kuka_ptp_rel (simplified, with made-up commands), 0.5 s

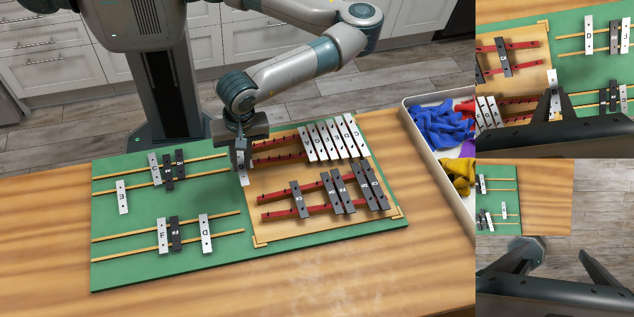R joints -16 135 28 110 132 -80 34, 480 -364 1141, 0 0 -100, 0 -100 0, 128. L joints 93 53 -91 117 92 -90 72, 538 275 903, 1 0 -100, 14 -99 0, 21. Torso joints 628. Base. Camera 1095 259 1727, -57 1 -82, 6 100 -3

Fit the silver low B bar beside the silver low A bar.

R: PTP_REL {A1 -0.07, A2 0.04, A3 0.03, A4 -0.12, A5 0.03, A6 -0.04, A7 -0.06}
L: PTP_REL {A1 0.53, A2 16.20, A3 -0.51, A4 5.13, A5 -0.24, A6 -0.41, A7 -11.07}
L: GRIP(0.0)
